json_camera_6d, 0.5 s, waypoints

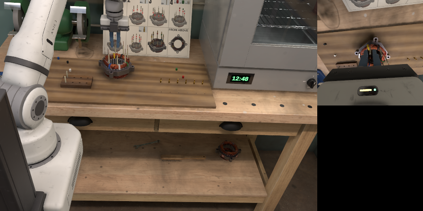R -185 -262 1315, -7 77 63, 100 4 7, 14. Base. Camera 767, 7 -77 -63
{"arm": {"position": [-0.185, -0.262, 1.315], "rotation": [-0.030, -0.634, 0.773, 0.997, 0.037, 0.068], "gripper": 0.014}, "base": [0.000, 0.000, 0.000]}

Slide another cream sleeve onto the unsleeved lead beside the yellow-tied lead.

{"arm": {"position": [-0.203, -0.294, 1.269], "rotation": [-0.030, -0.634, 0.773, 0.997, 0.037, 0.068], "gripper": 0.014}, "base": [0.000, 0.000, 0.000]}
